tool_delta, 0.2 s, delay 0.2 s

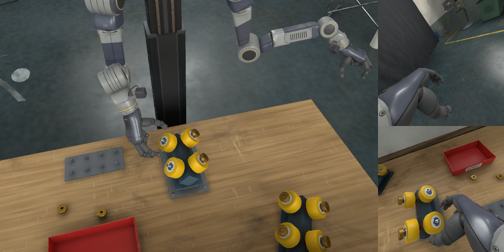R -95 744 578, 68 71 18, -27 47 -84, 75, tips 15 2 124, 24 92 125, 6 92 125, -10 40 66, -21 39 60. L 666 789 946, 20 97 -14, -94 23 26, 62, tips 15 -8 124, 24 -85 125, 6 -85 125, -10 -40 67, -21 -39 59. Base. Camera 870, 0 76 65, 100 0 0

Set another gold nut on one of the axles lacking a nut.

R493515454500494490490t500506500i500495500m500496500r500500500l500500500 L500500500500500500501t500500500i500501500m500500500r500500500l500500500 B500500500
